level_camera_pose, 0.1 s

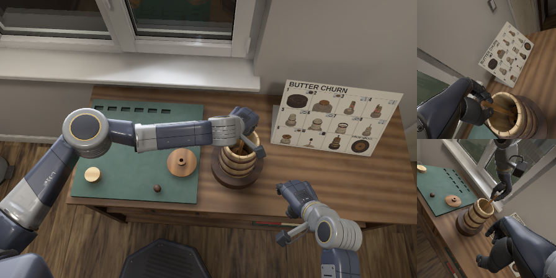R 214 841 159, 0 100 1, -32 -1 95, 29, tips 15 17 124, 15 77 125, 6 44 74, -10 40 66, -21 39 59. L 115 858 379, 0 100 3, -62 2 -78, 4, tips 15 -35 124, 24 -55 125, 6 -53 125, -10 -43 56, -22 -42 51. Base. Camera 1195, 0 92 39, 100 0 0
R554710290500600501468499595029t500500500i500500500m500500500r500500500l500500500 L529715345500600503438502422004t500500500i500500500m500500500r500500500l500500500 B500500500

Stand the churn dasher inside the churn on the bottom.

L529715344500600503438502422000t501493498i499505498m500503499r500501500
